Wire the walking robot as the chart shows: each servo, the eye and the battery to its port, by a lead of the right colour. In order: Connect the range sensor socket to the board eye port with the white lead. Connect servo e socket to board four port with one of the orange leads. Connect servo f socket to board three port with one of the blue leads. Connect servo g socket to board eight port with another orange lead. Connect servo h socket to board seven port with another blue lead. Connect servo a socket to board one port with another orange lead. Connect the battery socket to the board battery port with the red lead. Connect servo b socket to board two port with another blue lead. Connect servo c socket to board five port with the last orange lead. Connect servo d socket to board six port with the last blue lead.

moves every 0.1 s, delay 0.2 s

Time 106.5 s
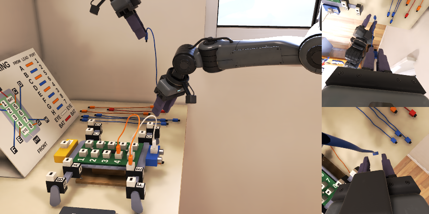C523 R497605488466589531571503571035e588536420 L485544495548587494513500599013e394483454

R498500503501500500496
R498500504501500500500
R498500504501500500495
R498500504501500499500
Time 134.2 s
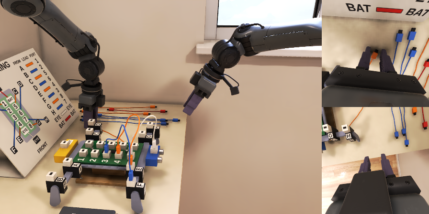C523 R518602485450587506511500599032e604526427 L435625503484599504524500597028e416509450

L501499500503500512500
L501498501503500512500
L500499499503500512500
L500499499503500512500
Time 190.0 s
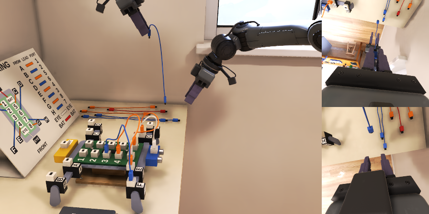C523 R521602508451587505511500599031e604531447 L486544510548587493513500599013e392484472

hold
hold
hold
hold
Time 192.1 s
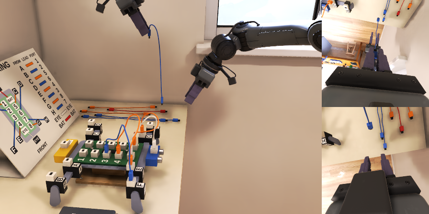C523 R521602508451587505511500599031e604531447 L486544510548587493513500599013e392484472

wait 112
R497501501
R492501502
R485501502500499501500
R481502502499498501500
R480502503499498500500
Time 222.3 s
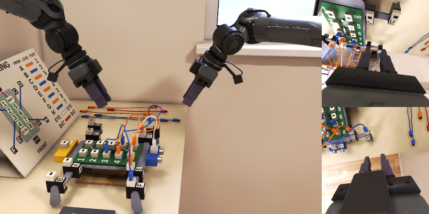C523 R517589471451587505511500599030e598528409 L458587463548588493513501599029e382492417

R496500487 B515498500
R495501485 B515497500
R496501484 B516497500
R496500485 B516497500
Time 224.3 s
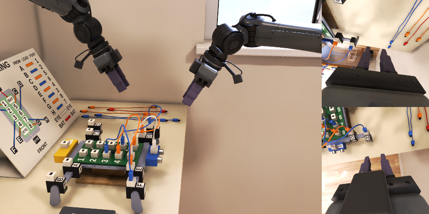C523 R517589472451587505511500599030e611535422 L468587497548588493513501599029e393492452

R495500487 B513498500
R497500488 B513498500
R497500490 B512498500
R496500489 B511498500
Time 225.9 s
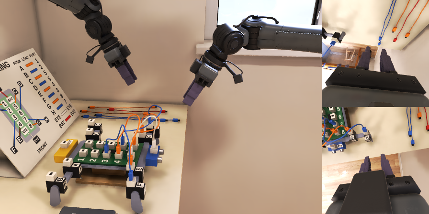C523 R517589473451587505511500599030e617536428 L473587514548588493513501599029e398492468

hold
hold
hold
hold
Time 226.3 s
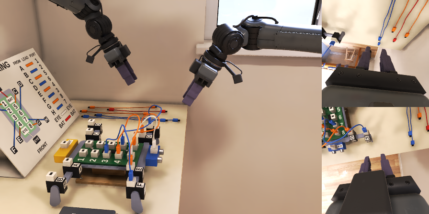C523 R517589473451587505511500599030e617536428 L474587514548588493513501599029e398492469

hold
hold
R500504500e500504500 L500504500e500504500
R500512500e500512500 L500512500e500512500
R500519499e500519500 L500519499e500519500
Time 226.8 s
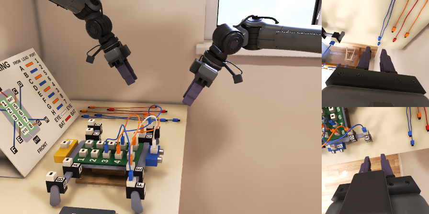C523 R517589473451587505511500599030e617536428 L473587514548588493513501599029e398492469

R500521499e500521500 L500521499e500521500
R500520500e500521500 L500520500e500520500
R500515500e500516500 L500515501e500516500
hold
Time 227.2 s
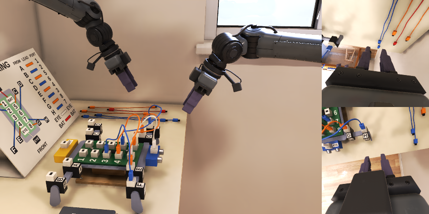C523 R517597472451587505511500599030e618543428 L473595514548588493513501599029e398499469

hold
R500500501
hold
hold
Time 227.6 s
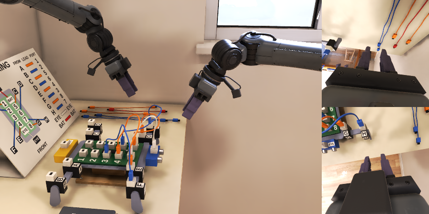C523 R517600472451587505511500599030e618547428 L473598515548588493513501599029e398503469

R500500501 L496500502500500501500
R500500503 L490499504500500503500
R500500505 L480498509501500505500
R501501507 L472498512501500508500
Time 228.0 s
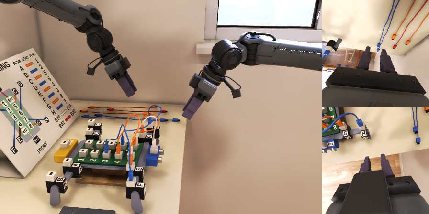C523 R517601473451587505511500599030e618547428 L472598515547588493513501599029e398503469

R501501509 L467499514501500510500
R502500511 L467500514502500511500
R502500512 L470500513502499511500
R501500512 L476501511501500511503
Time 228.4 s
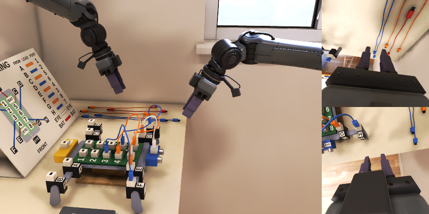C523 R517601476451587505511500599030e617547430 L460598520535593494513501599029e397500470

R501500511 L482503510501500512500
R502501512 L486504508502500512500
R502501512 L488505506502500512495
R501500510 L488507506501500513500
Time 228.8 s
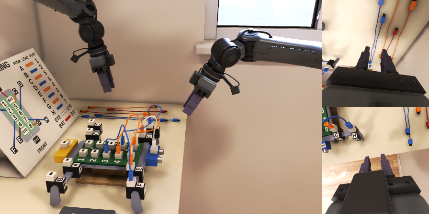C523 R518601481451587505511500599030e616547434 L450599525519598497513501599032e398499472

R501500510 L490508505501500513500
R502500511 L492509505502500512505
R501501511 L491510505502500512500
R501501511 L491509505501500512500
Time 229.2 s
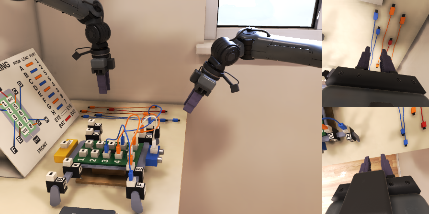C523 R519601486451587505511500599030e615547437 L445602527500600499512501599027e401502476

R501500512 L492509504501500512500
R502501512 L491509503502500512500
R502501510 L491508504502500512500
R501500510 L490508504501500512503
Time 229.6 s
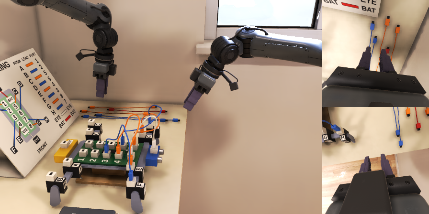C523 R519601491451587505511500599030e614546441 L441606529482598501512501599027e406506480

R501500511 L491507505502500512500
R501500511500500500504 L490506505502500512500
R502500511 L489505505501500512500
R502500512 L489505505501500512495
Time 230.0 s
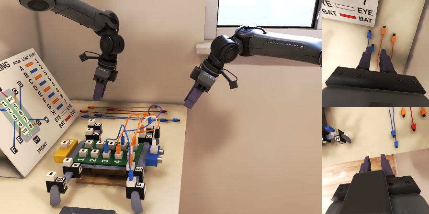C523 R520602496451587505511500599030e613546444 L437609531464593504512501599027e411509484

R501500512 L490505506502500512500
R500500511500500500504 L489505505502500513500
R501500511500500500497 L489505505501500512505
R502500511 L490505505501500512500
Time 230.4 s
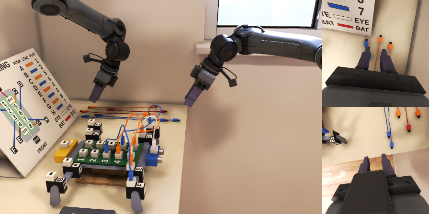C523 R520602501451587505511500599034e612545447 L432612534448585506512501599030e418513488

R501500511 L490504505502500512500
R501500511 L490504505502500512500
R501500511 L490503505502500512500
R502501511 L491504505501500512500
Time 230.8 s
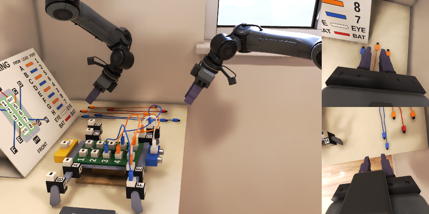C523 R521602506451587505511500599031e610544451 L427614536433574507512501599025e426517492

R503500510 L492504504501500511500
R502500508 L493502503501500509500
R500500505 L494501502501500506500
R499500504 L496500502501501504500
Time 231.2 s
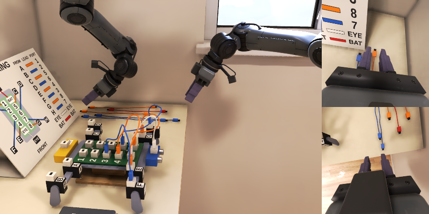C523 R522602511451587505511500599031e610543454 L423615538422562508511501599025e436520495

R500500502
L500500500500500501500
hold
hold
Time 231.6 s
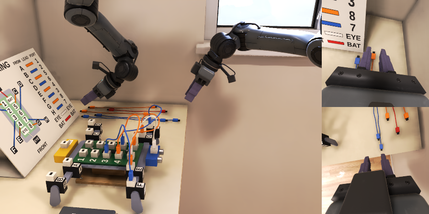C523 R522602512451587505511500599031e609543455 L421615539419557509512501599025e439522495

hold
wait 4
L499502500500500501500
L498503500500499502500
L498505500500499503500
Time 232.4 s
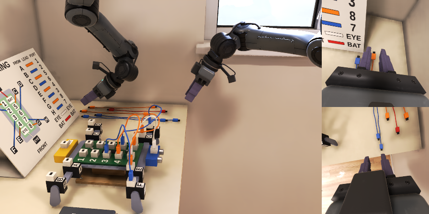C523 R522602512451587505511500599031e609543455 L421615539418557509512501599025e439522495

L498507500501499504500
L498508500501499505500
L499509500500500505503
L499510500500500503500
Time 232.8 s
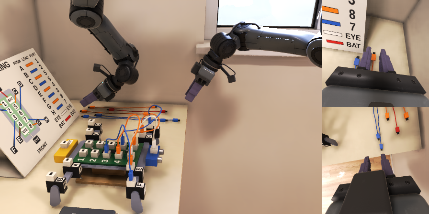C523 R522602512451587505511500599031e609543455 L420618539416553508510501599025e443523496

L499511500501500502500
L500510500
L500508500500500500503
L500504501500500500496
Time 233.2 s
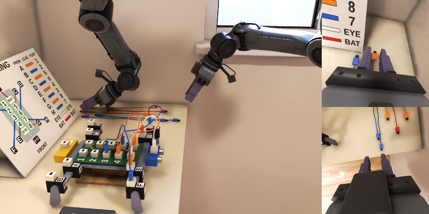C523 R522602512451587505511500599031e609543455 L420622539413548508510501600025e450526495

hold
L500501500
L500501500500500500506
hold
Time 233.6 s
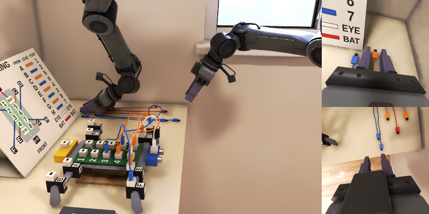C523 R522602512451587505511500599031e609543455 L420624539413548508510501600028e452527495

hold
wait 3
L500500500500500500476
hold
hold
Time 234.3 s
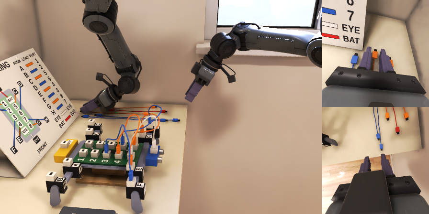C523 R522602512451587505511500599031e609543455 L420624539413548508510501600024e452527495

hold
hold
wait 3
L500497500500500499500
L501493499500500497500
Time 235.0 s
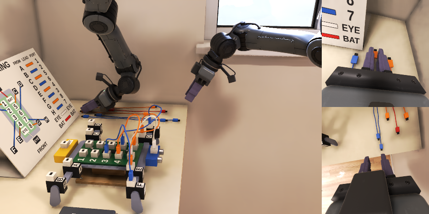C523 R522602512451587505511500599031e609543455 L420624539413548508510501600013e452527495

L500489499499500495500
L500486499499500494500
L501486499499500492500
L501489499499500491500
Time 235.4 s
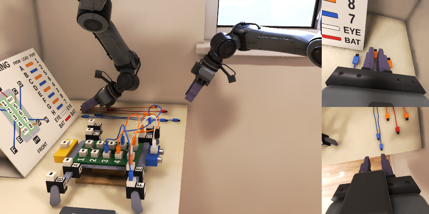C523 R522602512451587505511500599031e609543455 L420622538415552508510501599013e447525495

L501491499499500490500
L502492499499500490500
L502493499498500490500
L502495498498500490500
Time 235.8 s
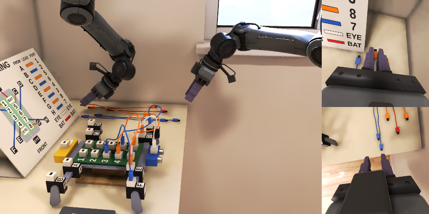C523 R522602512451587505511500599031e609543455 L421616538423563508510501599013e435520494

L502495499499500490500
L502495499499500491500
L503495499499500491500e483488497
L503496499499500490500
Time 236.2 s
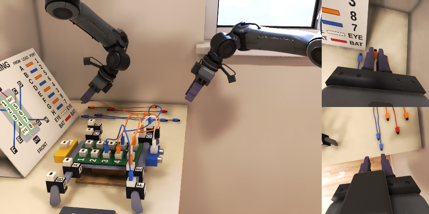C523 R522602512451587505511500599031e609543455 L422614537433574506511501599013e425516492

L502496499499500490500
L503496499498500490500
L504496499499500490500
L504496499499500490500
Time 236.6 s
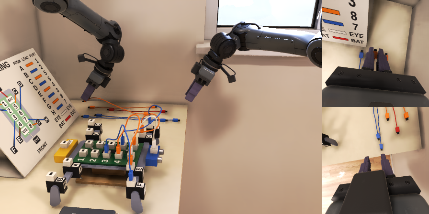C523 R522602512451587505511500599031e609543455 L423612537444583505511501599013e418511490

L504496498499500490500
L504495498499500490500
L506495499499500490500
L508496499499500490500
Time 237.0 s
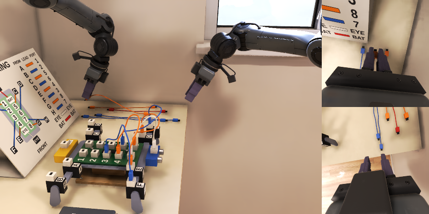C523 R522602512451587505511500599031e609543455 L425610536458590504511501599013e412507487

L509497498498500490500
L510497497498500490500
L511496497499500490500
L513495497499500490500
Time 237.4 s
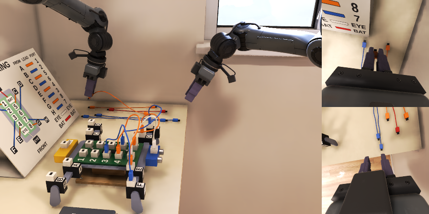C523 R522602512451587505511500599031e609543455 L428608536472596502511501599013e407505484

L513495497499500490500
L514495497499500490500
L514495497499500490500
L515496496499500490500
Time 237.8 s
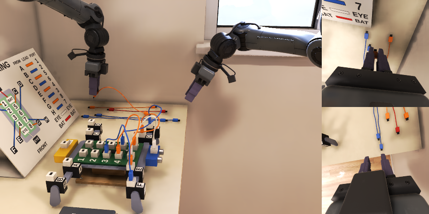C523 R522602512451587505511500599031e609543455 L434606534486599500512501599013e404503481

L515495496499500490500
L516494496499500490500
L515493496499500490500
L514492496499500490500
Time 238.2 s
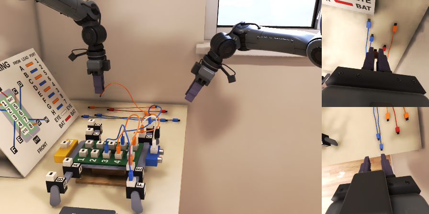C523 R522602512451587505511500599031e609543455 L440604533501600499512501599013e402501479

L514491496499500490500
L515490496499500490500
L515487495499500490500
L515484494498501490500
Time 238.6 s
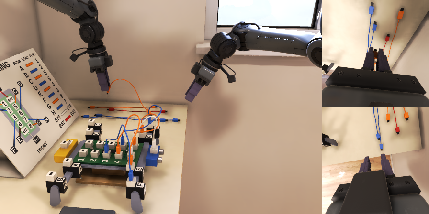C523 R522602512451587505511500599031e609543455 L447600531516599498512500599013e400500476

L515482493498500490500
L515480493499500490500
L516479492499500490500
L517479492499500490500
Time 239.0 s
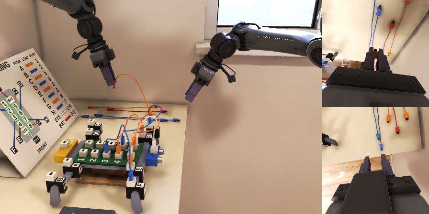C523 R522602512451587505511500599031e609543455 L454593529531595496512501599013e398498474

L518480492499500491500
L518481492499500492500
L520484491
L522486491
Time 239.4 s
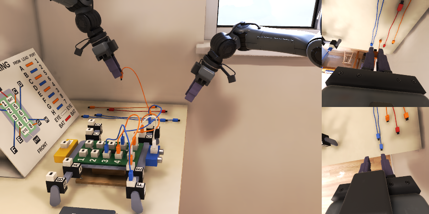C523 R522602512451587505511500599031e609543455 L461584525544590495512500599013e394494470

L525487492
L526487492500501499500
L524486491
L523485491
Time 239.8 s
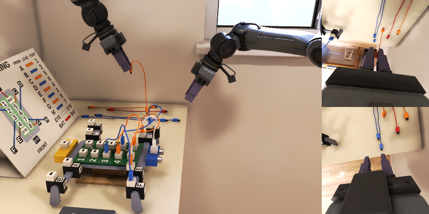C523 R522602512451587505511500599031e609543455 L471577521547588494512500599013e394494470

L521484493
L518482495
L514479495
L512477495
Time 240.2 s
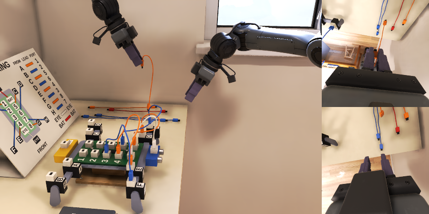C523 R522602512451587505511500599031e609543455 L481571517548587494513500599013e395495472

L509477496
L507479497
L505485498e500493504
L503491498
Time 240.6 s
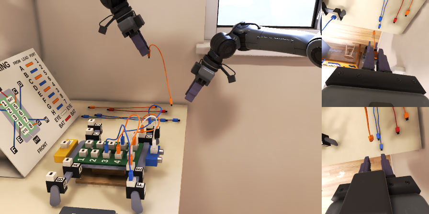C523 R522602512451587505511500599031e609543455 L486561515548588494513500599013e396493474

L502496499
hold
hold
hold
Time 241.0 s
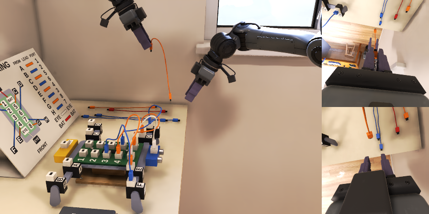C523 R522602512451587505511500599031e609543455 L488556515548587494513500599013e396491475

hold
hold
hold
hold
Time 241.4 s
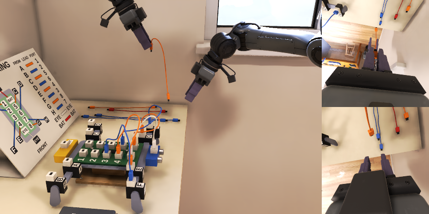C523 R522602512451587505511500599031e609543455 L488556515548587494513500599013e396491475

hold
hold
hold
hold
